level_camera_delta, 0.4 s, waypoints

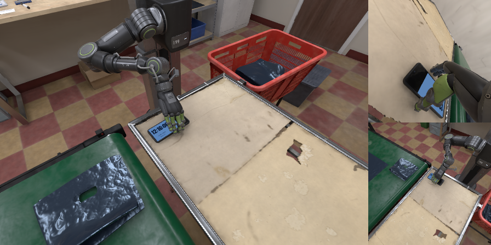R -48 526 434, -17 98 -11, 61 2 -79, 83, tips 16 -2 113, 25 101 109, 7 102 114, -11 102 110, -30 98 91. Camera 547, -1 78 63, 100 1 0

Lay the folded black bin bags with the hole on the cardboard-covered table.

R462454466493502510500t500500500i500501500m500500501r500500500l500500500
